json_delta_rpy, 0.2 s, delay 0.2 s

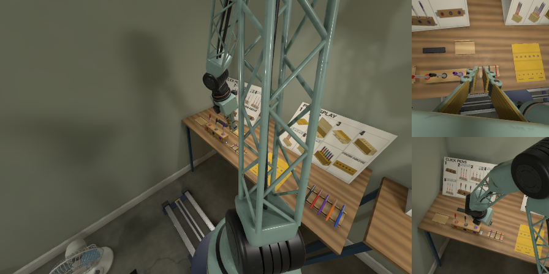R 454 -384 171, -10 -38 -92, -98 20 2, 16. Camera 45 157 684, 58 -47 -67, -63 -78 0

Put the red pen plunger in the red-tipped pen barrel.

{"arm": {"position": {"x": -8.5, "y": -3.8, "z": -7.0}, "rotation": {"roll": 6.0, "pitch": -0.9, "yaw": 0.9}}}
